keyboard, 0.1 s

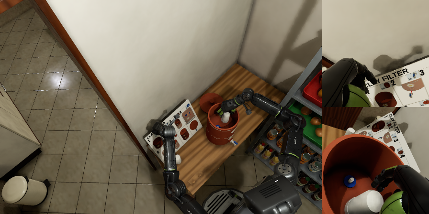R 265 1364 648, 0 100 0, -99 0 -13, 56, tips 16 11 124, 24 81 125, 6 81 125, -10 41 62, -21 39 56. L -150 1276 518, 12 99 7, 80 -5 -60, 30, tips 15 -16 124, 15 -77 125, 7 -44 74, -10 -40 66, -21 -39 59. Base. Camera 1645, -11 88 47, 99 13 0

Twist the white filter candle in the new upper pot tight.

R> q12 x1 little 0 0 1 L> x1
